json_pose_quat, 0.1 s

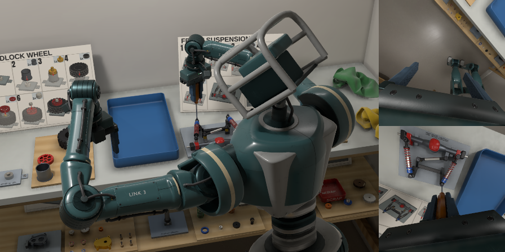R 588 -168 160, 0 0 -100, -3 100 0, 20. L 339 372 308, 0 0 -100, 0 -100 0, 110. Base. Camera -733 849 1213, 65 -49 -58, -61 -79 -3
{"right": {"position": [0.588, -0.168, 0.160], "rotation": [0.001, 0.013, -1.000, -0.002], "gripper": 0.020}, "left": {"position": [0.339, 0.372, 0.308], "rotation": [0.001, 1.000, 0.001, 0.000], "gripper": 0.110}, "base": [0.000, 0.000, 0.000]}

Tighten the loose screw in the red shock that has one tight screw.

{"right": {"rotation": [0.001, -0.234, -0.972, 0.002], "gripper": 0.015}}
